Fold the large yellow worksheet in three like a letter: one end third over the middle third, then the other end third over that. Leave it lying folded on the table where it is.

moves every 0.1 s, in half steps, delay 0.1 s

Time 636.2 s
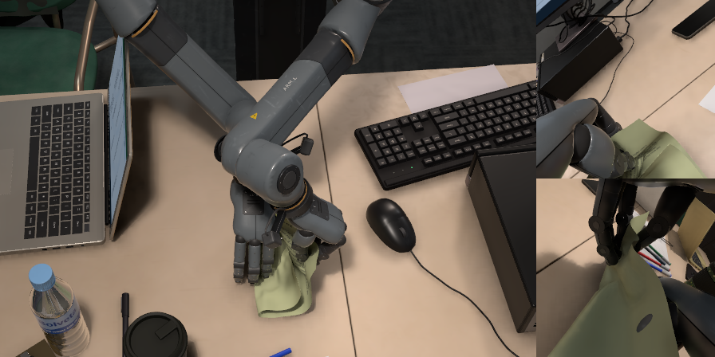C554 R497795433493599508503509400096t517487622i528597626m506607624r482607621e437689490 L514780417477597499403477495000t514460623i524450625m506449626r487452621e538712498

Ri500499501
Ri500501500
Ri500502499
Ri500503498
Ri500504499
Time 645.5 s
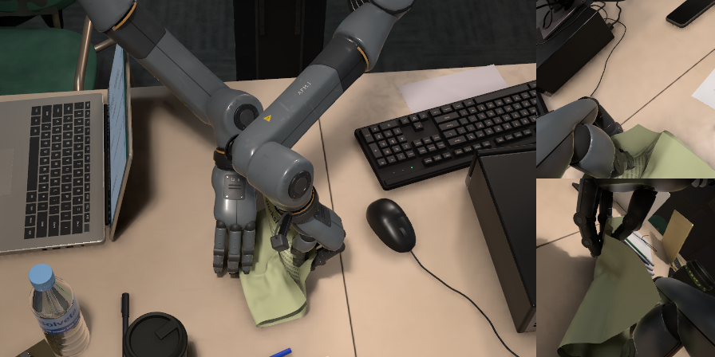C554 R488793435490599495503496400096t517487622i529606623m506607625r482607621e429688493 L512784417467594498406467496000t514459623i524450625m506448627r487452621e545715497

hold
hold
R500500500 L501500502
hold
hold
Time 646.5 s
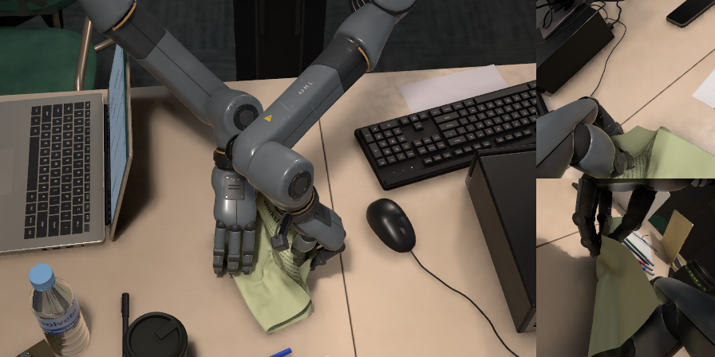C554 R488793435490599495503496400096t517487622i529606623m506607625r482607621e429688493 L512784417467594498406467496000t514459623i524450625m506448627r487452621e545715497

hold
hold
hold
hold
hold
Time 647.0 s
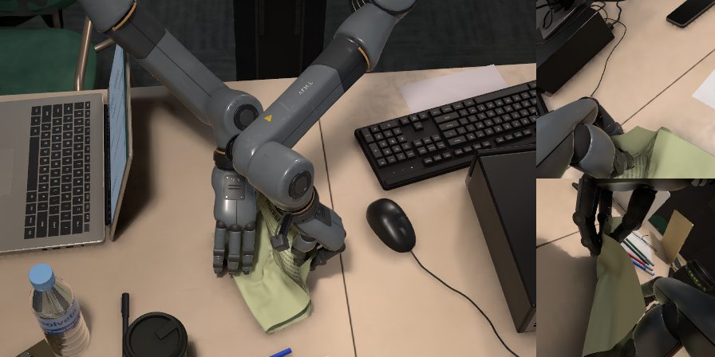C554 R488793435490599495503496400096t517487622i529606623m506607625r482607621e429688493 L512784417467594498406467496000t514458623i524450625m506448627r487452621e545715497

hold
hold
hold
hold
hold
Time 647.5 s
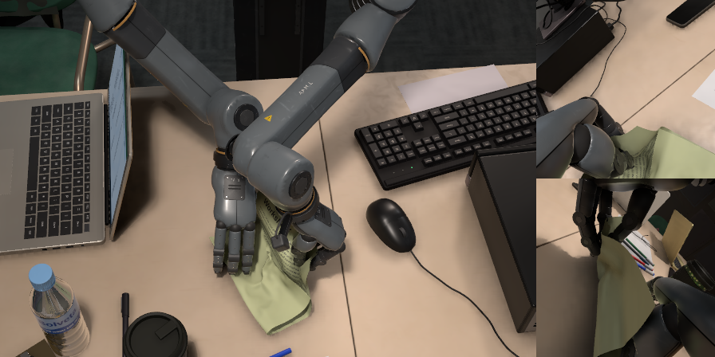C554 R488793435490599495503496400096t517487622i529606623m506607625r482607621e429688493 L512784417467594498406467496000t514458623i524450625m506448627r487452621e545715497

hold
L500500500
hold
hold
hold
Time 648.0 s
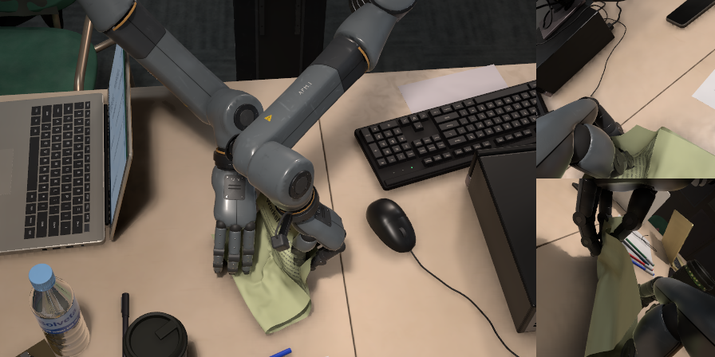C554 R488793435490599495503496400096t517487622i529606623m506607625r482607621e429688493 L512784417467594498406467496000t514458623i524450625m506448627r487452621e545715497

hold
hold
hold
hold
hold
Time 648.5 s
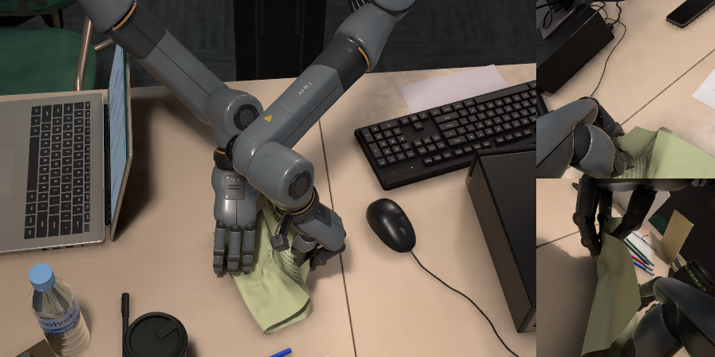C554 R488793435490599495503496400096t517487622i529606623m506607625r482607621e429688493 L512784417467594498406467496000t514458623i524450625m506448627r487452621e545715497

hold
hold
hold
hold
hold
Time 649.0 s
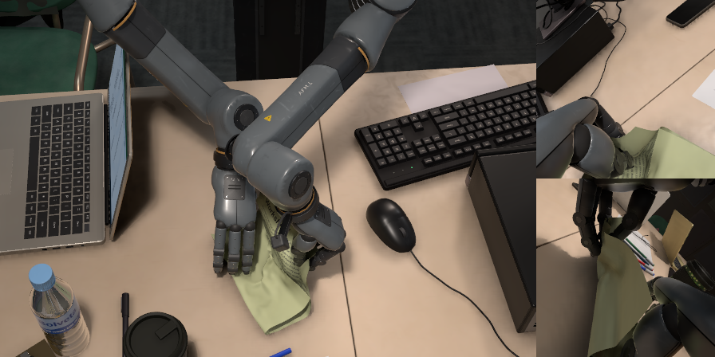C554 R488793435490599495503496400096t517487622i529606623m506607625r482607621e429688493 L512784417467594498406467496000t514458623i524450625m506448627r487452621e545715497

hold
hold
hold
hold
hold
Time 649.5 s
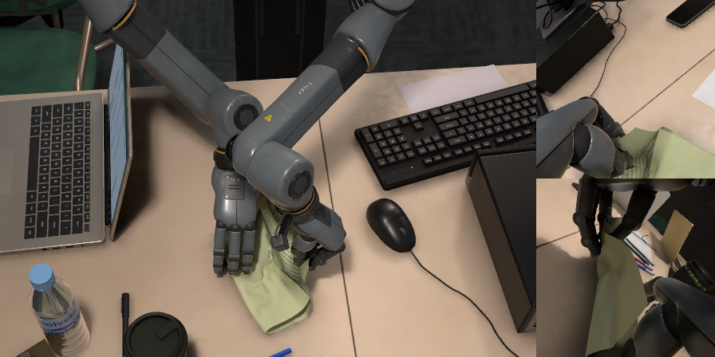C554 R488793435490599495503496400096t517487622i529606623m506607625r482607621e429688493 L512784417467594498406467496000t514458623i524450625m506448627r487452621e545715497

hold
hold
hold
hold
hold
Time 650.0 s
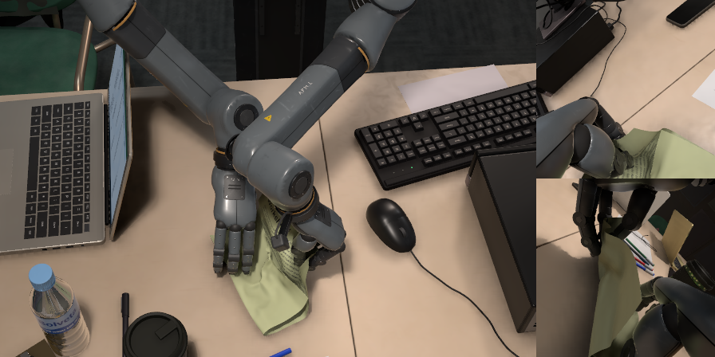C554 R488793435490599495503496400096t517487622i529606623m506607625r482607621e429688493 L512784417467594498406467496000t514458623i524450625m506448627r487452621e545715497

hold
hold
hold
hold
hold
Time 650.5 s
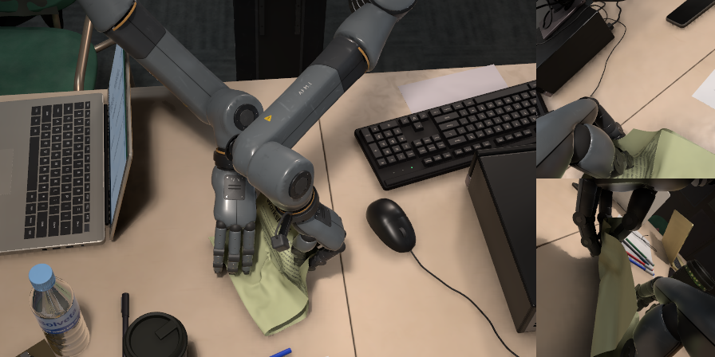C554 R488793435490599495503496400096t517487622i529606623m506607625r482607621e429688493 L512784417467594498406467496000t514458623i524450625m506448627r487452621e545715497

hold
hold
hold
hold
hold
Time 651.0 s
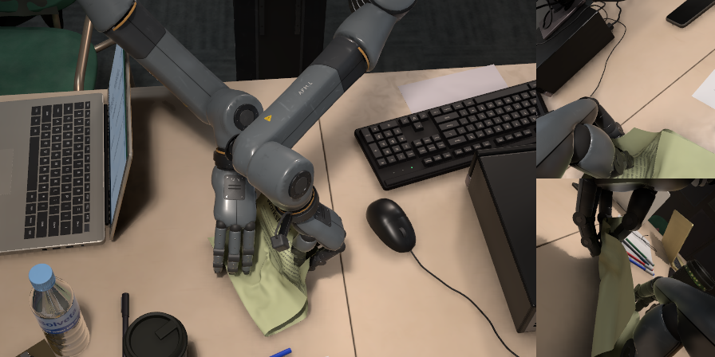C554 R488793435490599495503496400096t517487622i529606623m506607625r482607621e429688493 L512784417467594498406467496000t514458623i524450625m506447627r487452621e545715497

hold
hold
Lt508468483
hold
hold
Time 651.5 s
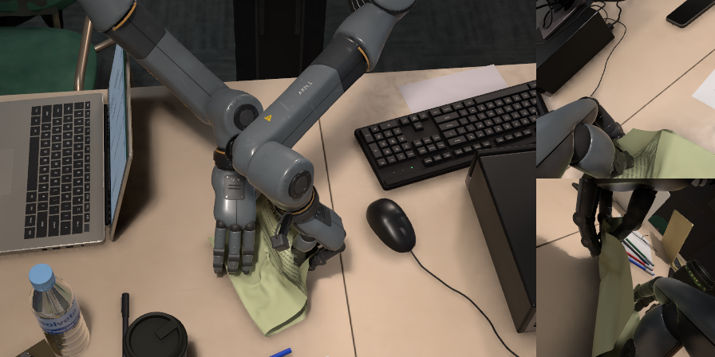C554 R488793435490599495503496400096t517487622i529606623m506607625r482607621e429688493 L512784417467594498406467496000t514458623i524450625m506447627r487452621e545715497

hold
hold
hold
hold
hold
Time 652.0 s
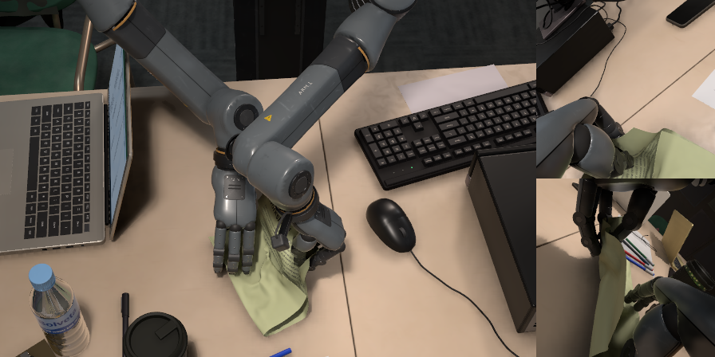C554 R488793435490599495503496400096t517487622i529606623m506607625r482607621e429688493 L512784417467594498406467496000t514458623i524450625m506447627r487452621e545715497

hold
hold
hold
hold
hold
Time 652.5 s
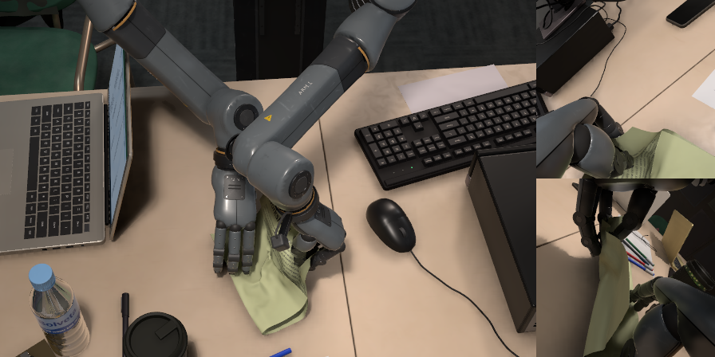C554 R488793435490599495503496400096t517487622i529606623m506607625r482607621e429688493 L512784417467594498406467496000t514458623i524450625m506447627r487452621e545715497

hold
hold
hold
hold
hold
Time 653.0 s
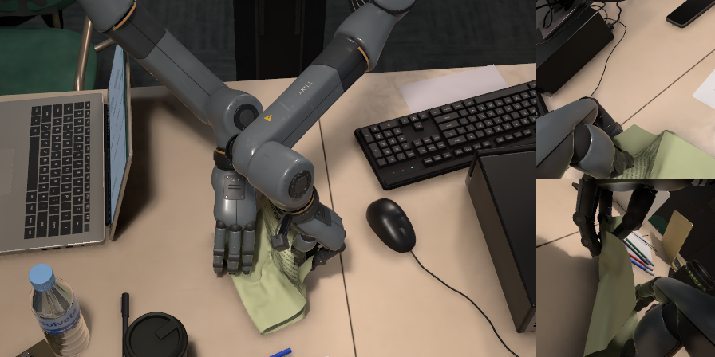C554 R488793435490599495503496400096t517487622i529606623m506607625r482607621e429688493 L512784417467594498406467496000t514458623i524450625m506447627r487452621e545715497

hold
hold
hold
hold
hold
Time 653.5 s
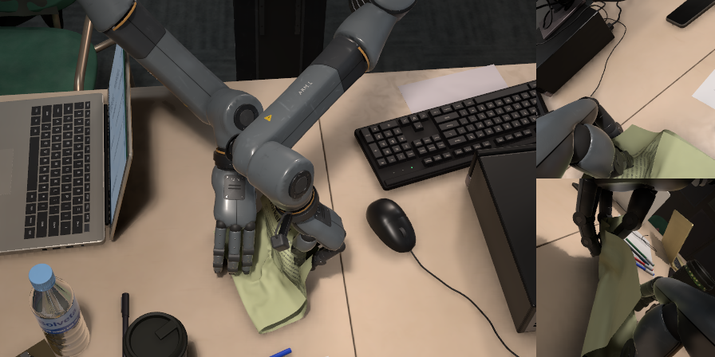C554 R488793435490599495503496400096t517487622i529606623m506607625r482607621e429688493 L512784417467594498406467496000t514457623i524450625m506447627r487452621e545715497

hold
hold
hold
hold
hold
